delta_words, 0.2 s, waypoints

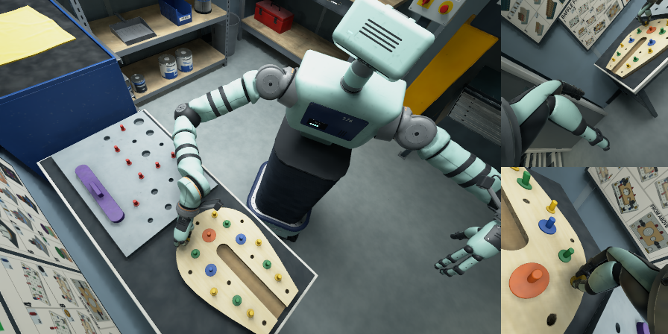R -107 748 194, 0 100 0, -39 0 -92, 4, tips 14 30 105, 18 47 106, 4 46 105. L 511 471 113, 0 100 0, 71 0 70, 81, tips 13 10 103, 18 -89 104, 3 -90 105. Base. Camera 794, 11 84 54, 99 -13 0

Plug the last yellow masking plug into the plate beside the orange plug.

R right 1 down 5 tipaway 0 close 4t499508498i499493498m500499500 L right 0 B500500500
